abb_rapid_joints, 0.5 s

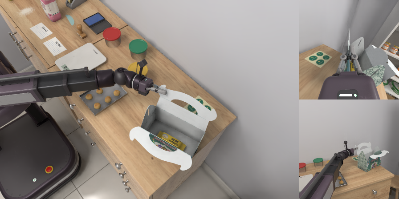R joints -59 87 91 -103 -38 77, 573 632 1011, 92 36 14, 28 -88 39, 0. Torso joints 484. Camera 909 264 1744, -40 35 -85, 65 76 1
MoveAbsJ [-58.6,87.2,90.7,-103.2,-38.0,77.0], vmax, fine, tool0;
g_MoveTo 0.0;
Set_torso [483.6];

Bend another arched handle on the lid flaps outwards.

MoveAbsJ [-58.6,87.3,90.7,-101.1,-35.9,58.2], vmax, fine, tool0;
Set_torso [485.1];
